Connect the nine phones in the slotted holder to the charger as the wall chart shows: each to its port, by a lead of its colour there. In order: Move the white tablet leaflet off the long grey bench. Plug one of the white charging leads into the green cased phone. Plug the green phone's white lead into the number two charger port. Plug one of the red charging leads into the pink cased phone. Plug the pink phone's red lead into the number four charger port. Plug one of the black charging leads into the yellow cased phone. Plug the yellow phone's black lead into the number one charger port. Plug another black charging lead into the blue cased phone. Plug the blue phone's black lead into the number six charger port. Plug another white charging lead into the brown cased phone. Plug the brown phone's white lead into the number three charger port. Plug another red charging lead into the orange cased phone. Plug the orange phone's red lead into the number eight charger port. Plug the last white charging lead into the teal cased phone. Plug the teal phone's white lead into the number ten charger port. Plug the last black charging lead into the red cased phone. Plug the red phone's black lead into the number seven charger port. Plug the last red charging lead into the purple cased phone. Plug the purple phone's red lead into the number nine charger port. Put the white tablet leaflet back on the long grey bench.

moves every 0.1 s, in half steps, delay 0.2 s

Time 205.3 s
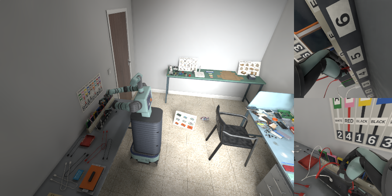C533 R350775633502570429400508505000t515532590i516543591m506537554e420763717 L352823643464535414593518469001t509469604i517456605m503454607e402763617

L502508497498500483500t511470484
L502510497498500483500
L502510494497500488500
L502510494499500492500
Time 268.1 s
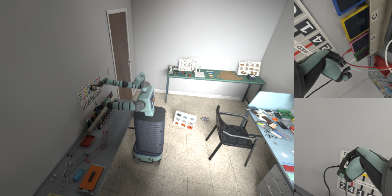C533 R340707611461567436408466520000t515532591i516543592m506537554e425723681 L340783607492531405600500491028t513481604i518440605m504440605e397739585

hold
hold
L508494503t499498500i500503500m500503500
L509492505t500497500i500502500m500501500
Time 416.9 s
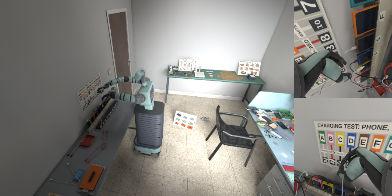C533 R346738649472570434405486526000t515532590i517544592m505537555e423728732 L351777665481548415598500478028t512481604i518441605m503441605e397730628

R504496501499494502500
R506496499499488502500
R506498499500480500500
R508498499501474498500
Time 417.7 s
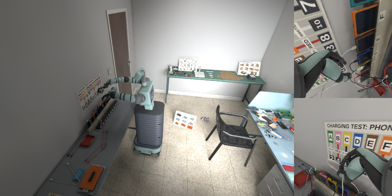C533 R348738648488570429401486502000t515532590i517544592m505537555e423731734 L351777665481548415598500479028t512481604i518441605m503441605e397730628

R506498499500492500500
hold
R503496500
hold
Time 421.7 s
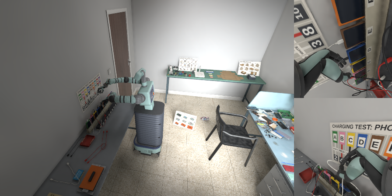C533 R348738648493569428401486496000t515532590i517544592m505537555e422732734 L348789651478548415597500475024t513479604i518443605m503441605e396737616

Li500505500m500504500
Lt500497501i500506500m500504501
Lt500496500i500506499m500504500
Lt500495500i500506500m500505500
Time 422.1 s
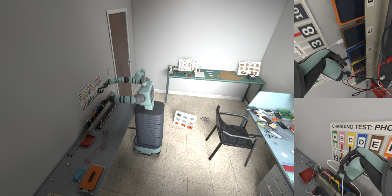C533 R348738648493569428401486496000t515532590i517544592m505537555e422732734 L348789651478548415597500475018t513477605i518448606m503446605e396737616

Lt500494500i500505500m500506500
Lt500495500i500505500m500505500
Lt500498500m500505500
Lt500500499i500501499m500506499
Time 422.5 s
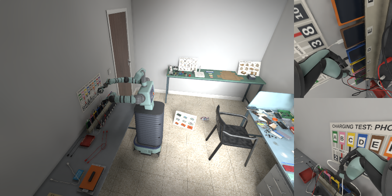C533 R348738648493569428401486496000t515532590i517544592m505537555e422732734 L348789651478548415597500475006t513472605i518454606m503452606e396737616

Lt501489496i499507497m500503498
Lt502479492i499512495m500503497
Lt503472488i499516492m501505496
Lt502475489
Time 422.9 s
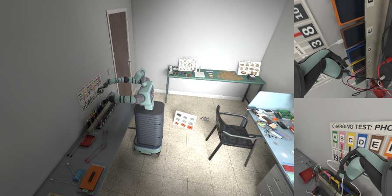C533 R348738648493569428401486496000t515532590i517544592m505537555e422732734 L348789651478548415597500475004t513472604i518455605m503455605e396737616

Li499517492m501507497
hold
hold
R511516509500508500500 L507510495
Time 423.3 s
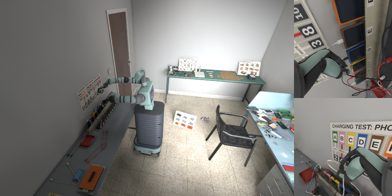C533 R348738648493569428401486496000t515532590i517544592m505537555e422732734 L348789651478548415597500475002t512469604i516455605m504454605e396737616

R518538516500518500500 L509524492
R521560525501530498500 L512540489
R527576527501538498500 L512552484
R522568507500532500500 L511548470
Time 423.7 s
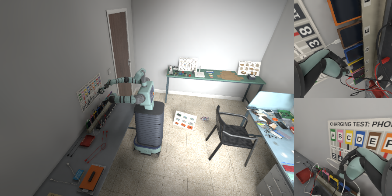C533 R350744650486569429401486505000t515532590i517544592m505537555e423735740 L349793650478548415597500475002t512469604i516455606m504454605e396740615

R512550482500522500500 L505536455
R502532456 L498524445
R496522441 L494518437
R494524439502502501500e500506439 L494522439t503477490m500508496
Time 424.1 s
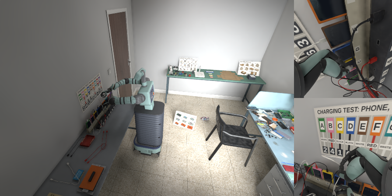C533 R353758650472569433404486526000t515532590i517544592m505537555e422742736 L350803642478548415597500475002t512469604i516455606m504454605e396745608

R497530449 L495530448
R501540470 L499540469499500502500
R503550490 L504550488
R504548498 L504548498e502528514
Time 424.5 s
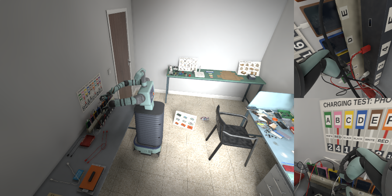C533 R351764638471570434405486527000t515532590i517544592m505537555e422743726 L348809631478549415597500475002t512469604i516455606m504454605e397746601

R506538499 L503536500
R504520501 L504518498
L504504501
R504498501
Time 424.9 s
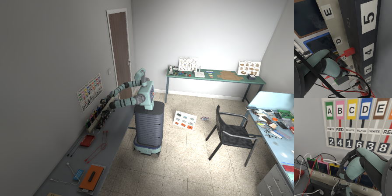C533 R351775636471569434405486527000t515532590i517544592m505537555e423750724 L348820629478548415597500475002t512469604i516455606m504454605e398753603

hold
hold
hold
hold
L503498500502502504500t504470485i499521489m500510495
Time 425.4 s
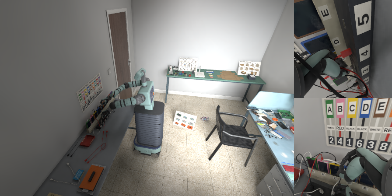C533 R351775636471570434405486527000t515532590i517544592m505537555e423750724 L349820629478548415597500475002t512469604i516455606m504454605e398753603

L502502497502504507500t505469483i499522488m500511494
L502504497t505469483i499523488
L503504500499500502500
L504506501499500504500
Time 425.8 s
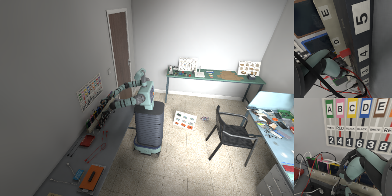C533 R351775636471570434405486527000t515532590i517544592m505537555e423750724 L348821628475548416596503473002t512469604i518455605m506454605e398754602

L504506501501500508500
L503504500
hold
hold
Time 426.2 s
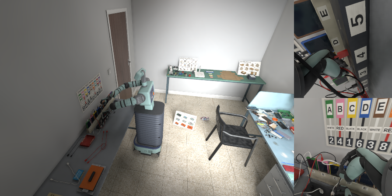C533 R352775636471569434405486527000t515532590i517544592m505537555e423750724 L348822628473547416596507473002t511469604i517455606m506453605e398755603

L503494500
L503488500
L502486501
L502484501
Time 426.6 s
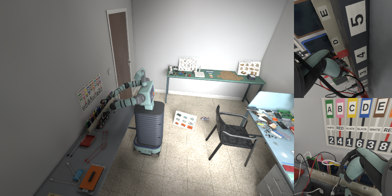C533 R351775636471570434405486527000t515532590i517544592m505537555e423751724 L349822628473548416596507473002t512469604i517455606m506453605e398755602

hold
L503494502
L503496502
hold
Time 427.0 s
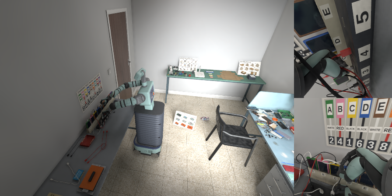C533 R351775636471570434405486527000t515532590i517544592m505537555e423750724 L348820628473548416596507473002t512469604i517455606m506453605e398754602

hold
L505498504500500503500
L506498505501500506500
L505502504
L503504502
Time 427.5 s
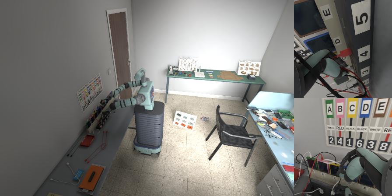C533 R351775636471570434405486527000t515532590i517544592m505537555e423750724 L349821629472547416596509473002t512469604i517455606m506453605e398755602

L504506501499500504500
L504506501502500507500
L503506500502500504500
hold
